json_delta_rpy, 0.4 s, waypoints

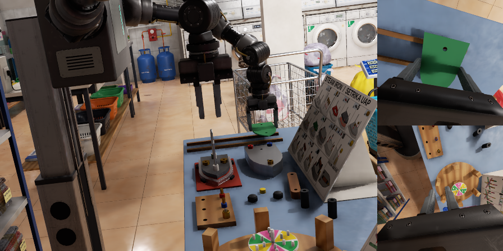R 360 -401 330, -1 -1 -100, 100 -1 -1, 25. L 583 311 57, 0 0 -100, 100 0 0, 89. Base. Camera 329 -1345 582, -2 96 -28, 99 -2 -12

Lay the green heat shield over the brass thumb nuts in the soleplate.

{"right": {"position": {"x": -0.5, "y": -0.3, "z": 0.0}}, "left": {"position": {"x": -82.3, "y": -110.7, "z": 68.4}, "rotation": {"roll": -0.1, "pitch": 0.4, "yaw": -0.5}, "grip": 0.71}}
